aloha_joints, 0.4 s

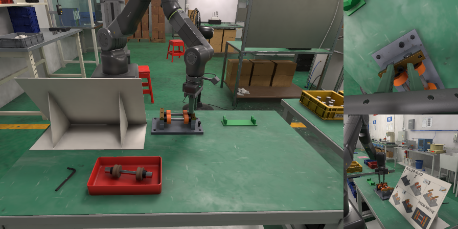R joints -45 56 75 0 48 167, 506 357 89, 0 0 -100, 85 -52 0, 24. Torso joints 532. Base. Camera 1335 141 504, -88 13 -46, 14 99 2
[-0.788, 0.985, 1.317, 0.004, 0.836, 2.906, 0.22, 0.532, 0.000, 0.000, 0.000]

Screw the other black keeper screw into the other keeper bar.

[-0.788, 0.955, 1.316, 0.005, 0.862, 2.609, 0.25, 0.532, 0.000, 0.000, 0.000]
